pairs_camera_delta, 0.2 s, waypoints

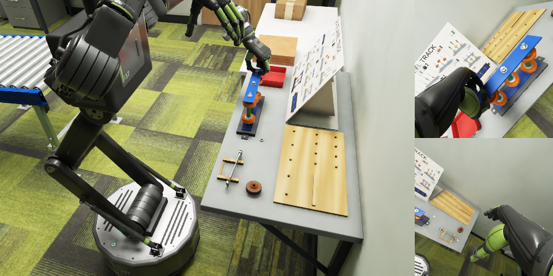R 14 -236 740, 3 74 67, 96 16 -22, 96, tips 15 -12 123, 21 106 124, 4 106 125, -13 107 122, -28 104 102. L 191 -245 1252, 3 74 67, -84 -35 42, 1, tips 17 -35 105, 18 -57 107, 6 -44 67, -10 -40 60, -21 -39 54. Base. Camera 1599, -3 -75 -67

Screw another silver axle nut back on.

R: position x=+0 y=+0 z=+0 | L: position x=+1 y=+1 z=-1 rotation rx=+0.2 ry=+12.6 rz=+11.2 grip=-1 thumb thumb_x=+1 thumb_y=-5 thumb_z=-3 index index_x=+1 index_y=+6 index_z=-3 middle middle_x=+0 middle_y=+0 middle_z=-3 ring ring_x=+0 ring_y=-1 ring_z=-2 little little_x=+0 little_y=+0 little_z=-2 | base forward=+0 left=+0 turn_left=+0.0
